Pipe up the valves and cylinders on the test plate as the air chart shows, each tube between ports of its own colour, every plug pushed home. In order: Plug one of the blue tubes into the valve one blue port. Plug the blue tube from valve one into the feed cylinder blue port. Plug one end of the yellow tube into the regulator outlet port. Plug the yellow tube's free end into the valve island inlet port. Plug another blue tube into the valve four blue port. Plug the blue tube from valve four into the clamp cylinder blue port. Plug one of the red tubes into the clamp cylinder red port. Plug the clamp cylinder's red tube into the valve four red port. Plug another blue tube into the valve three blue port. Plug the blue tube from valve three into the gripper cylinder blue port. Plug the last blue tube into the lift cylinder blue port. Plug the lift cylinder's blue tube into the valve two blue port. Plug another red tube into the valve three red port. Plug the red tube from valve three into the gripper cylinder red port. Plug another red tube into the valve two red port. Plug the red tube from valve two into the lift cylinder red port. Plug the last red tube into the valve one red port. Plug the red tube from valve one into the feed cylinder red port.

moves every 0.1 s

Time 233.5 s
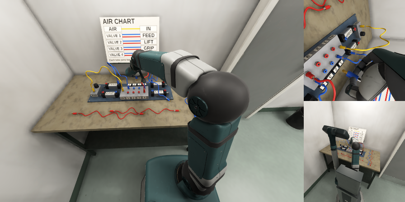C548 R477602396528572564404520519000t518536605i519557607m506545563e534536285 E500549

R485547534520498509500
R496546532519500507500
R503543529518501506500
R508537525514501504500
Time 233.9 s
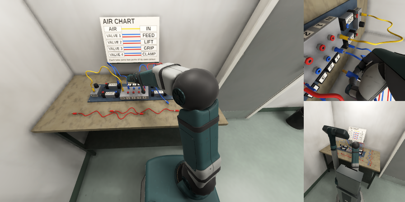C548 R474619410521556580403505522000t519536605i519557607m506545563e528541296 E500549

R510531521511502502500
R510523517507502501500t503518491i505481485
R507517513504501501500t503519491i505480485
R504509508502501500500t502515493i504483487m500500499
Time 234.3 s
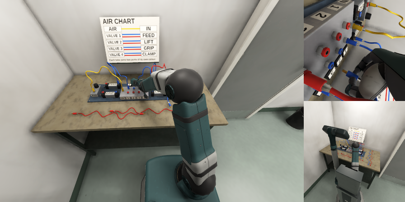C548 R478628417522548585403500525000t519535606i519557607m506545563e526546304 E500549

Rt502511496i503486490m500501498
Rt501508498i502489492
hold
Rm500500501
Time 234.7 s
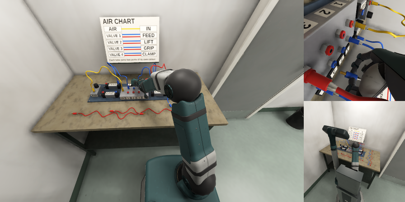C548 R478629418522547585403500525001t518535607i526556607m506546561e526547305 E500549

Rt503509496i495489491
R501500499
Rt505510495i496489492
Rt502512493i500491495
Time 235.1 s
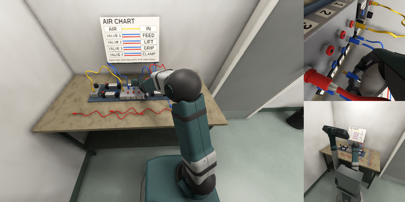C548 R478629418522547585403500525002t518533607i519556607m506546562e526547305 E500549

hold
hold
hold
hold
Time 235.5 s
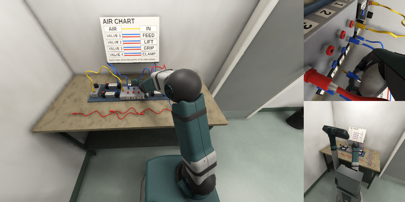C548 R478629418522547585403500525002t518534606i519557607m506546562e526547305 E500549

hold
hold
hold
hold
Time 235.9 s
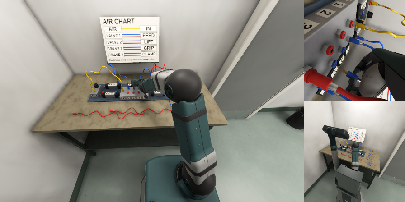C548 R478629418522547585403500525002t518534606i519557607m506546562e526547305 E500549

hold
hold
R500503497
R499507494
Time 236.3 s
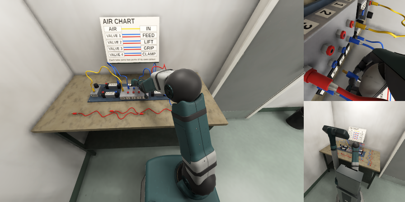C548 R478630418522547585403500525002t518534606i519557607m506546562e526547305 E500549

R499509493500499500500
R499509494
R500509497
R500508499
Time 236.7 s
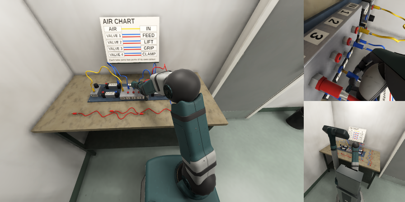C548 R478633415521547586403500524002t518534606i519557607m506546562e525547306 E500549

R499506498
R498504496
R499503496t501512494i502489495
R499503498500500500500t502514492i503487493
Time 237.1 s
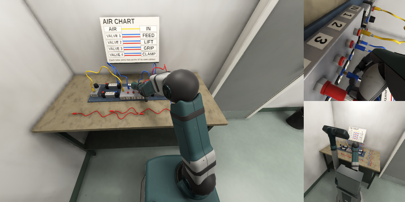C548 R477635415521547586403499524002t517535606i519557607m506546562e525548306 E500549

R500502499t503517491i503485491
Rt503519489i504483489
Rt503521487i504481487
Ri505480486
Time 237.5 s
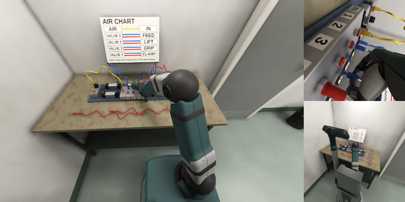C548 R477635414521547586403499524001t517535606i518557608m506546562e525548306 E500549

Rt504522486i505479485
hold
R500504499
R501508499
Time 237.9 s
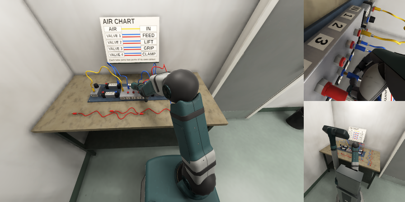C548 R477635414521547586403499524001t516536606i518557608m506546562e524548306 E500549

R501513499
R501514499
R502515498
hold
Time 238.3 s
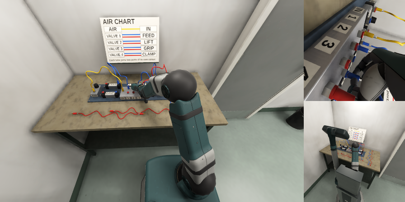C548 R477638414520546586403499524000t515536605i518557608m506546562e524549308 E500549

hold
hold
hold
hold
hold
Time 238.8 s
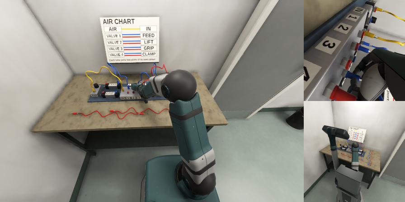C548 R477638414520546586403498524000t515536605i518557608m506546562e524549308 E500549

R501503500
R501498500
R501497500
R500498499
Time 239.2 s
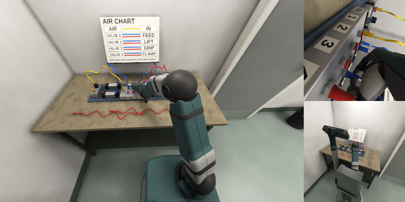C548 R478637414521547586403499524001t516536606i518557608m506546562e524549307 E500549

hold
hold
Rt502512494i502488494
Rt500500499i500499500
Rt500498500i500502500
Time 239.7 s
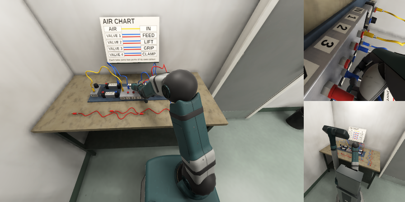C548 R477637414521547586403499524001t516536606i518557608m506546562e524549307 E500549

Rt500496501i500504500
Rt500496499i500503499
hold
Rt500498499
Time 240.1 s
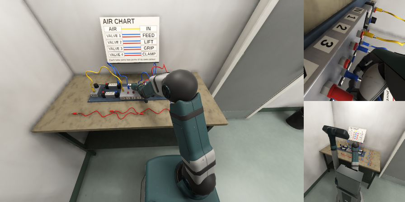C548 R478637414521547586403499524007t516531606i518561608m506546562e524548307 E500549

Rt500499500
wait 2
Rt500501501i499502500m500499503
R500501500t501501501m500499506
Ri500501500
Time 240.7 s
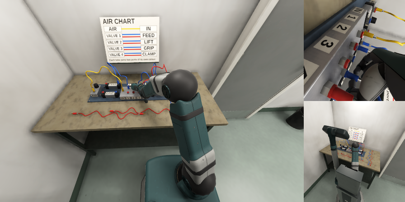C548 R477637414521547586403499524008t517531606i518563608m506545566e524549307 E500549

R500500500m500500506
Rm500499505
R499498495500499500500t501500500
R497496485500498500500
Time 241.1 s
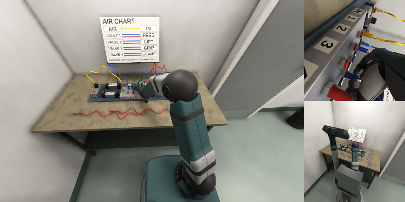C549 R478637413521547586403500524007t517531606i518563608m506544572e524548306 E500549

R494491477500497500500
R493485472500497500500m500500501
R494481471500497500500m500500502
R495480470499497500500
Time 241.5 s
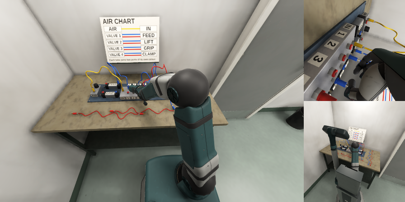C548 R475631401516547587402500519007t518531606i518563608m506543573e526543298 E500549

R499486467496497498500
R506494461493497496500
R517502457490498494500
R528507458487500492500
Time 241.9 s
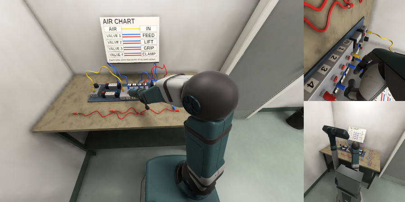C548 R479629385517555582401507515007t518531606i518563608m506543574e532537286 E500549

R538511464485502490500
R545512471485504489500
R550511477485505489500
R553510483486506489500
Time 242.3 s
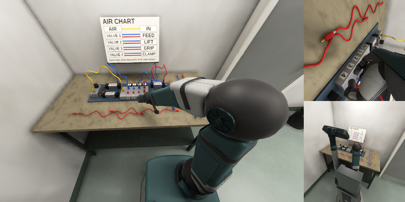C548 R495633374528565571404523516007t518531606i518563608m506543574e540533275 E500549

R555509487486506489500
R557509490486506489500
R558509492486507489500
R557509493486507490500
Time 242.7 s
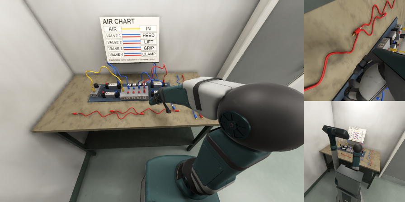C548 R519638368545572553411542518007t518531606i518563608m506543574e543532272 E500549

R553510495487506492500
R548512497489505493500
R539513500491505495500
R530514503495505497500
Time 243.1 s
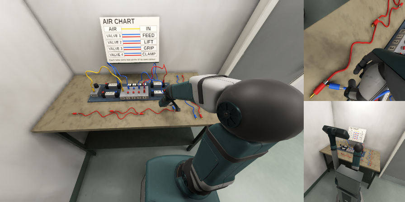C548 R534642366553575540416551517007t518531606i518563608m506543574e545533275 E500549

R520511504
R511505503499502499500
R504501501
hold
